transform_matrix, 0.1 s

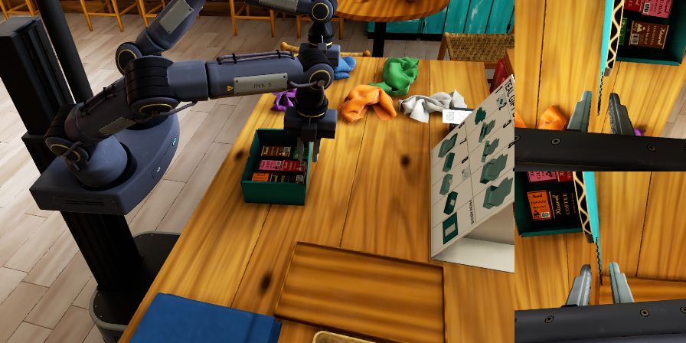R 612 -163 202, -7 7 -100, 100 -1 -7, 22. L 612 171 201, -7 -7 -100, -100 0 7, 22. Base. Camera 679 -961 808, -18 76 -63, 98 17 -9
right matrix: 0.012 0.998 -0.069 0.612 0.998 -0.007 0.069 -0.163 0.068 -0.069 -0.995 0.202; gripper: 0.022
left matrix: 0.002 -0.998 -0.070 0.612 -0.998 0.003 -0.068 0.171 0.068 0.070 -0.995 0.201; gripper: 0.022
base: 0.000 0.000 0.000

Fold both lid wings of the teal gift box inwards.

right matrix: 0.011 0.998 -0.069 0.612 0.998 -0.007 0.069 -0.163 0.068 -0.070 -0.995 0.202; gripper: 0.019
left matrix: 0.002 -0.998 -0.070 0.611 -0.998 0.003 -0.068 0.171 0.068 0.070 -0.995 0.201; gripper: 0.019
